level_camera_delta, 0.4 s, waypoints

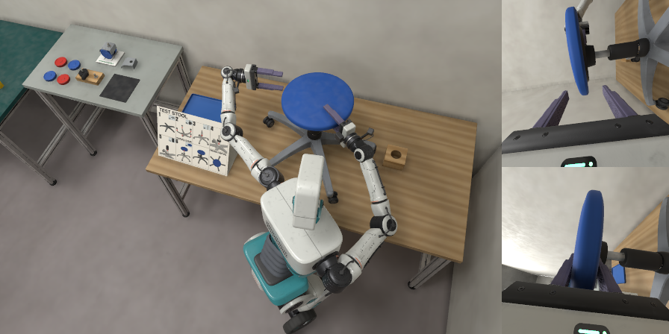R 206 1381 1053, -50 1 87, 0 100 0, 47. L 12 1390 1252, 97 0 -26, 0 100 0, 84. Base. Camera 1806, -8 87 50, 100 9 0

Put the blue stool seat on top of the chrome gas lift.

R500504498505500502490 L500501499502500500500 B500500500
